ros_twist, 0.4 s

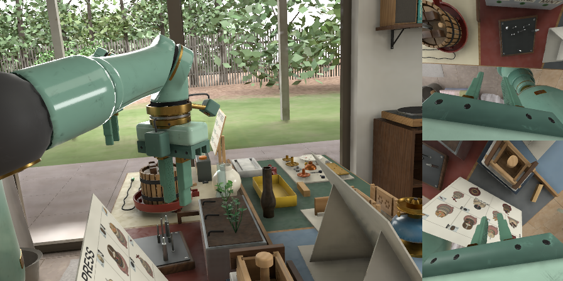R 419 -328 1109, 0 0 -100, 50 -86 0, 22. L 418 199 1113, 0 0 -100, -50 -86 0, 40. Base. Camera 232 -893 1332, 40 89 -22, 90 -42 -7

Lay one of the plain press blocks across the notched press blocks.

right_twist: {linear: {x: 0.000, y: -0.001, z: 0.000}, angular: {x: 0.00, y: 0.00, z: 0.00}}
right_gripper: {position: 0.022}
left_twist: {linear: {x: 0.000, y: -0.001, z: 0.000}, angular: {x: 0.00, y: 0.00, z: 0.00}}
left_gripper: {position: 0.040}
cmd_vel: {linear: {x: -0.065, y: -0.205}, angular: {z: 0.005}}
